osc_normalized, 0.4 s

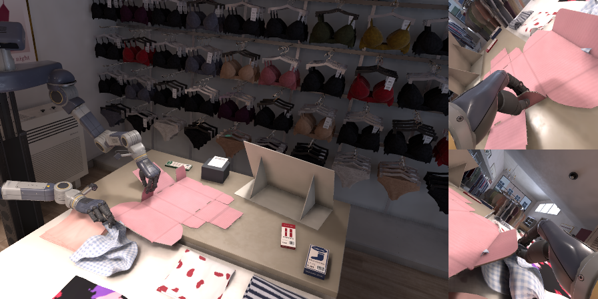R 686 -111 50, 72 -2 -69, 69 -1 72, 0, tips 16 36 125, 25 50 126, 8 51 127, -10 40 61, -21 39 56. L 648 151 52, 0 0 -100, -99 11 0, 0, tips 16 -38 124, 27 -50 125, 8 -51 125, -10 -43 56, -22 -42 51. Base. Camera 1460 -783 820, -40 82 -41, 88 46 7

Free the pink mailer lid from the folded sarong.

[-0.003, -0.017, 0.058, 0.000, 0.000, 0.000, 1.00, -0.001, 0.011, -0.002, 0.000, 0.000, 0.000, 0.000, 0.000, 0.000, 0.001, 0.006, -0.020, -0.003, -0.001, -0.010, 0.000, 0.000, 0.000, 0.000, 0.000, 0.000, 1.00, 0.000, 0.000, 0.000, 0.001, -0.005, 0.000, 0.000, 0.000, 0.000, 0.000, 0.000, 0.000, 0.000, 0.000, 0.000, 0.000, 0.000, 0.000]
